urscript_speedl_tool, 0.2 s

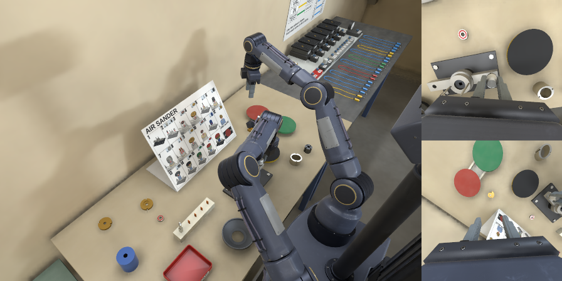R 166 728 1007, 0 100 0, 12 0 -99, 48. L 200 886 743, -3 100 3, 82 1 57, 24. Base. Camera 969, -1 72 70, 100 1 0

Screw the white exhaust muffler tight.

speedl(in_tool([0.000, 0.000, 0.000, 0.00, 0.00, 0.00]), a=5) # right
rq_move(145) # right
speedl(in_tool([0.000, 0.000, 0.001, -0.02, 0.01, 2.16]), a=5) # left
rq_move(225) # left
set_base([0.000, 0.000, 0.00])
